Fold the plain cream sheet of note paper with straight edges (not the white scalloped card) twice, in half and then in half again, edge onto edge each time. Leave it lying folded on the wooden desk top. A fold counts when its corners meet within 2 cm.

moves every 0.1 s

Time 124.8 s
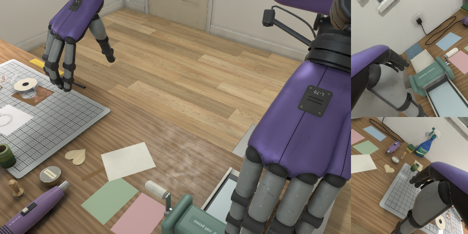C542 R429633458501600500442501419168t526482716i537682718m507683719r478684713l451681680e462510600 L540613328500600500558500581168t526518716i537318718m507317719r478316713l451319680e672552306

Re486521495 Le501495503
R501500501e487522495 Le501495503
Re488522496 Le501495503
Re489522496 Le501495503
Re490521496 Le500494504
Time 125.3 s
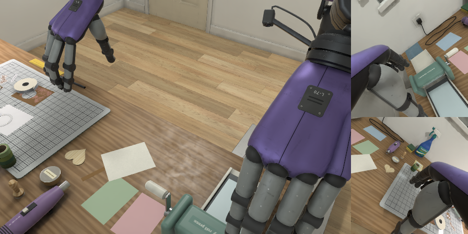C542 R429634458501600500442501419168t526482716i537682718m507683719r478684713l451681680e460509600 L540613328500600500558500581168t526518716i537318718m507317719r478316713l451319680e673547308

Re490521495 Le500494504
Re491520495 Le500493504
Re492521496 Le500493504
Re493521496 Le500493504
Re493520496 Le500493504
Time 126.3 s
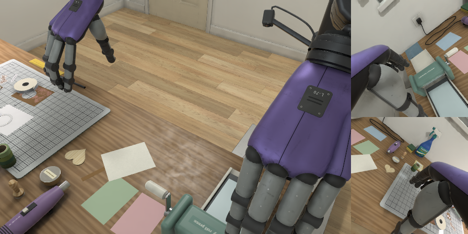C542 R429634458501600500442501419168t526482716i537682718m507683719r478684713l451681680e456506599 L540613328500600500558500581168t526518716i537318718m507317719r478316713l451319680e675535311

Re498519495 L501498501e498492504
Re498519495 Le498494504
Re498519495 Le498496504
R501499502e498519495 Le498497503
Re499519495 L501498502e497498503
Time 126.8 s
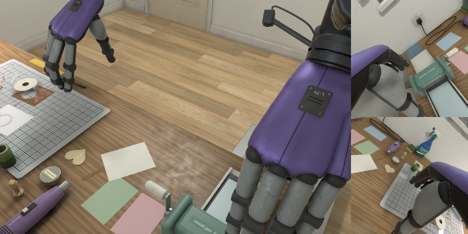C542 R429633458501600500442501419168t526482716i537682718m507683719r478684713l451681680e456505598 L540613328500600500558500581168t526518716i537318718m507317719r478316713l451319680e675531312

hold
hold
hold
hold
hold
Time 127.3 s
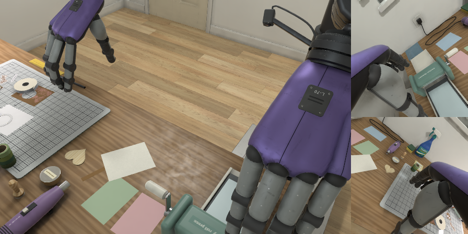C542 R429633458501600500442501419168t526482716i537682718m507683719r478684713l451681680e456504598 L540613328500600500558500581168t526518716i537318718m507317719r478316713l451319680e675530312

hold
hold
hold
Ri499500500m500491500r500499500
Ri495500500m500450492r500469501l501490505
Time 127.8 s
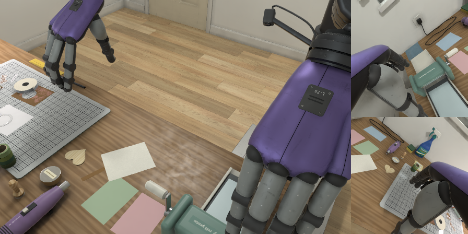C542 R429633458501600500442501419168t526482716i536682718m507676719r478682713l451680680e456504598 L540613328500600500558500581168t526518716i537318718m507317719r478316713l451319680e675530312

Ri492500499m502408456r501417481l505446510
Ri492500499m503413426r504393429l512397480
Rm502451425r504428412l511403429
Ri497501500m502485458r503475430l505450423
Rm501497484l501494453
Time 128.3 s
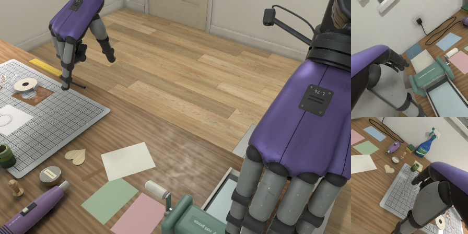C542 R429633458501600500442501419122t526481716i527683717m511576633r482570621l462566616e456504598 L540613328500600500558500581168t526518716i537318718m507317719r478316713l451319680e675530312

Rm500499495l499504486
R501499501t500503501i499497501r500500497l501501492
R506499495500502500500t500511502i499490502m500500499
R513498488500504500500t500511501i500488501
R518500482500506501500t500512500i500489500
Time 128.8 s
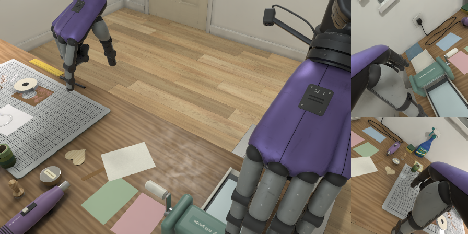C542 R432633454501600500438501421104t527493718i526669720m510576630r482570616l462568605e456508597 L540613328500600500558500581168t526518716i537318718m507317719r478316713l451319680e675530312

R520501478500506501500t500510500i500490500
R522503475500506501500t500512500i500487500
R522502472500507501500t500512500i500487500
R523503470500507501500t500511500i500489500
R523504469500507501500t500511500i500488500
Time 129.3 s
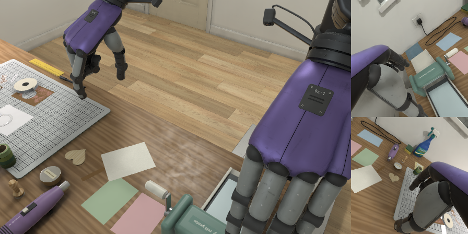C542 R443635439500600500428500430077t527510718i526651719m511576630r482570616l462568605e457535589 L540613328500600500558500581168t526518716i537318718m507317719r478316713l451319680e675530312

R523505467500507500500t500511500i500488500
R522506466500507500500t500510500i500488500e508562449
R521507466500507501500t500510500i500488500
R520507466500507501500t500510500i500488500
R520508467500506501500t500510500i500488500
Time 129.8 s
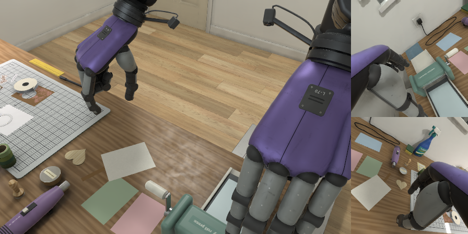C542 R454638421500600500419500442051t527527718i527631719m511576630r482570616l462568605e461563568 L540613328500600500558500581168t526518716i537318718m507317719r478316713l451319680e675530312

R519508467500506501500t500510500i500488500
R517509468500506501500t500510500i500488500
R516510468500506500500t500510500i500488500e514530449
R514513470500506500500t500511500i500488500
R512516472499505501500t500512500i500489500
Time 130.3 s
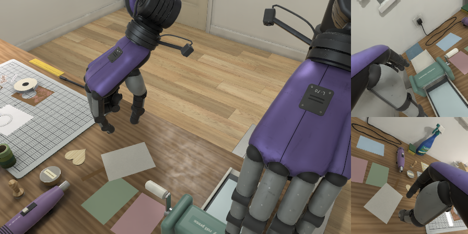C542 R462645404501600501412501452025t527543718i527613720m511576630r482570616l463568605e468580545 L540613328500600500558500581168t526518716i537318718m507317719r478316713l451319680e675530312

R511518474499505501500t500513500i500494500
R509519475499505501500t500504499i500496499
R508519477499504501500t501512497i502487496m500500497r500501496l501500497
R507519479498503501500t500504500i500499500m500500501r500501500l501500500
R506517481498503501500t500501501i499503501m500500501r500500501e512509473
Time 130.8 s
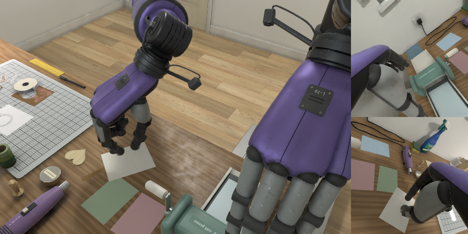C542 R465655391501600501409501459007t527556717i528604718m511576629r483571615l463568604e477590528 L540613328500600500558500581168t526518716i537318718m507317719r478316713l451319680e675530312

R504515485498503501500t499499502
R502509491
hold
hold
hold
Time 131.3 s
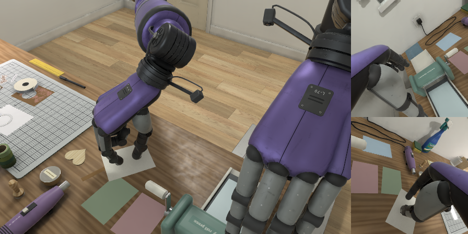C542 R466659387500600500408500461010t526556718i527607719m511576630r483570616l463568605e479591524 L540613328500600500558500581168t526518716i537318718m507317719r478316713l451319680e675530312

hold
hold
R501501501
R501503501
R501504501
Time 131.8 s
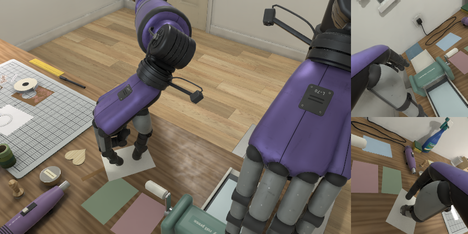C542 R466660387500600500408500461009t526556718i527607719m511576630r483570616l463568605e479592524 L540613328500600500558500581168t526518716i537318718m507317719r478316713l451319680e675530312

R501505501
R501505501
R501505501
R501505501
R501505501
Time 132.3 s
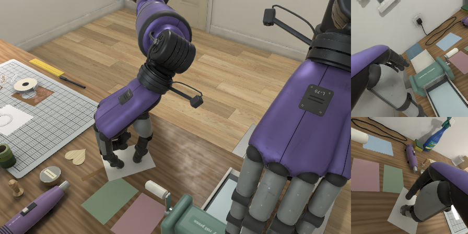C542 R466663387500600500408500461009t526556718i527607719m511576630r483570616l463568605e480592525 L540613328500600500558500581168t526518716i537318718m507317719r478316713l451319680e675530312

R500504501
R500502501
R501501501
R501501501
R500501501
